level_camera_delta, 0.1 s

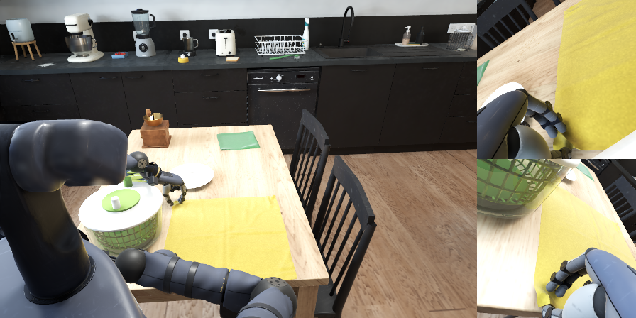R -218 724 609, 2 100 7, 30 -7 95, 17, tips 15 31 125, 23 62 126, 6 63 125, -10 40 66, -22 39 59. L -246 723 971, 1 100 1, -87 1 -49, 18, tips 15 -30 125, 23 -63 126, 6 -64 126, -10 -40 66, -21 -40 59. Camera 1488, -1 49 87, 100 1 0

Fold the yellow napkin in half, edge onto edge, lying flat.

R501501503500500500483t500504499i500494499m500495500r500500501l500500501 L503501502500500500490t500494500i500506500m500506500r500500499l500500500
